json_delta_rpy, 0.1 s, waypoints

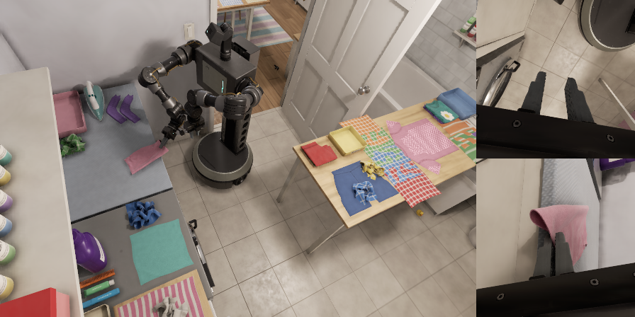R 582 21 857, 87 27 -41, 39 12 91, 3. L 437 174 1003, 0 0 -100, -100 8 0, 28. Base. Camera 1035 971 2238, -45 -34 -83, -71 70 9

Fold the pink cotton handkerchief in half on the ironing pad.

{"right": {"position": {"x": 0.1, "y": 1.2, "z": -3.3}, "rotation": {"roll": -0.2, "pitch": 0.2, "yaw": -0.2}, "grip": 0.26}, "left": {"position": {"x": -0.4, "y": -0.4, "z": -0.1}, "rotation": {"roll": -0.1, "pitch": 0.1, "yaw": 0.2}}, "base": {"forward": 0.4, "left": 0.0, "turn_left": 0.0}}
